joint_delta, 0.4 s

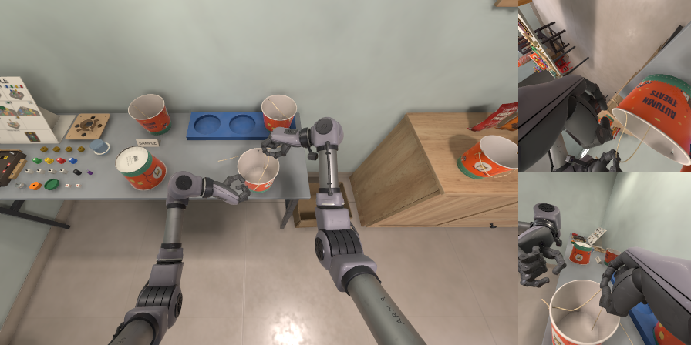R joints 40 -5 73 56 -91 -43, 610 -29 1006, -13 49 -86, 44 81 39, 0, tips 14 42 109, 21 48 110, 5 45 63, -12 43 56, -28 40 51. L joints 15 5 84 -115 89 -7, 518 43 964, 66 -71 -22, 70 50 50, 4, tips 15 -33 108, 22 -60 109, 5 -44 74, -11 -40 66, -27 -38 60. Torso joints 502. Base. Head 0 62. Camera 224 0 1596, 47 0 -88, 0 -100 0

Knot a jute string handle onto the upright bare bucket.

R480506546557476502501t502508496i499492494m500500500r500500500l500499501 L576484466464512896499t500500500i500500500m500500499r500500500l500500500 B500500500
